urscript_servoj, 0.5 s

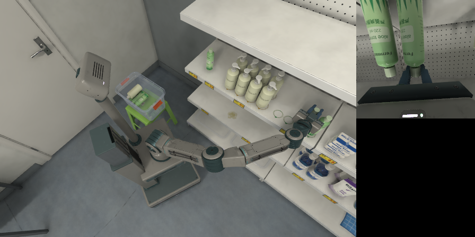R joints 60 61 71 55 17 28 -73, 811 -295 1062, 95 30 -10, -30 95 1, 24. Torso joints 327. Base. Camera 83 -446 1890, 13 45 -88, 90 -43 -9
servoj([1.0482, 1.0660, 1.2373, 0.9653, 0.2976, 0.4839, -1.2743])
rq_move(199)
set_torso([0.327])
set_base([0.000, 0.000, 0.0000])

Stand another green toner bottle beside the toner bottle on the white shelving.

servoj([1.0081, 0.8229, 1.0260, 1.3035, 0.4423, -0.1881, -1.1009])
rq_move(255)
set_base([0.000, 0.000, 0.0004])
